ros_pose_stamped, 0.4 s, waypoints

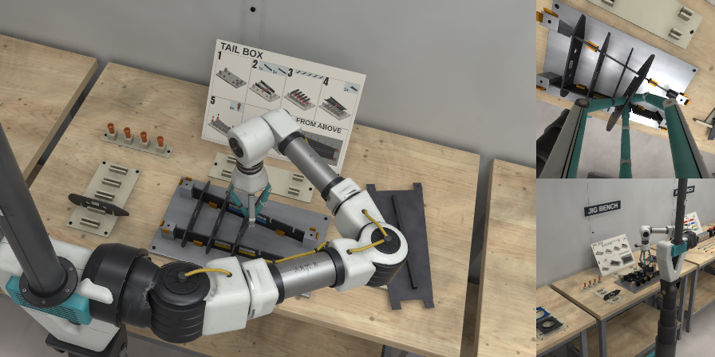R 430 -221 133, 0 -4 -100, -14 -99 4, 9, tips 0 -5 198, 11 7 200, -12 7 200. Base. Camera -379 -410 1446, 57 11 -81, 27 -96 6
pose: {position: {x: 0.4295, y: -0.2213, z: 0.1325}, orientation: {x: 0.997, y: -0.069, z: -0.001, w: 0.022}}
gripper: {position: 0.0085}
thumb: {thumb_x: 0.0000, thumb_y: -0.0054, thumb_z: 0.1984}
index: {index_x: 0.0114, index_y: 0.0068, index_z: 0.1997}
middle: {middle_x: -0.0116, middle_y: 0.0066, middle_z: 0.1995}
base: {forward: 0.0000, left: 0.0000, turn_left: 0.000}

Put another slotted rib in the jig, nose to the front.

pose: {position: {x: 0.4274, y: -0.2651, z: 0.1145}, orientation: {x: 1.000, y: -0.004, z: 0.001, w: 0.028}}
gripper: {position: 0.0000}
thumb: {thumb_x: 0.0000, thumb_y: 0.0052, thumb_z: 0.1942}
index: {index_x: 0.0076, index_y: -0.0011, index_z: 0.1973}
middle: {middle_x: -0.0079, middle_y: -0.0012, middle_z: 0.1972}
base: {forward: -0.0001, left: -0.0001, turn_left: 0.000}
